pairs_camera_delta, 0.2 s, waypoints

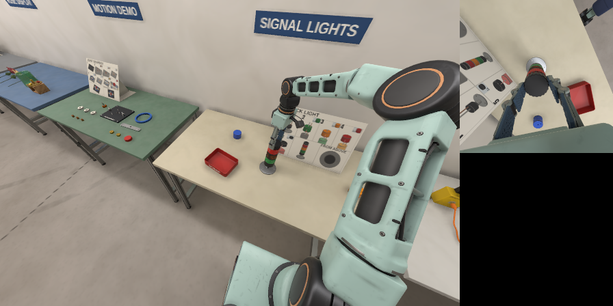R 228 -54 761, 0 65 76, -70 54 -47, 56. Base. Camera 762, 0 -65 -76

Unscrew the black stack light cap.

position x=+0 y=+1 z=-1 rotation rx=+0.0 ry=-18.3 rz=-21.9 grip=-9 | base forward=+0 left=+0 turn_left=+0.0
